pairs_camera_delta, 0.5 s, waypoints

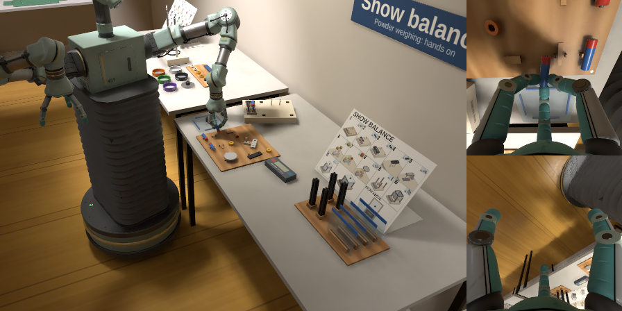R -598 -144 1442, -2 82 58, 77 -36 53, 142, tips 0 -82 147, 71 41 147, -71 41 147. L -81 -145 1924, -2 80 59, -60 47 -65, 11, tips 0 14 146, 13 -8 146, -9 -5 145. Base. Camera 1029, 2 -82 -58

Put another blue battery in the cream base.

R: position x=+1 y=-1 z=+0 rotation rx=-0.1 ry=+0.0 rz=+0.0 | L: position x=+102 y=-84 z=+72 rotation rx=+5.3 ry=+6.6 rz=+5.4 grip=-11 thumb thumb_x=+0 thumb_y=-6 thumb_z=-3 index index_x=-5 index_y=+7 index_z=-3 middle middle_x=+2 middle_y=+1 middle_z=-1
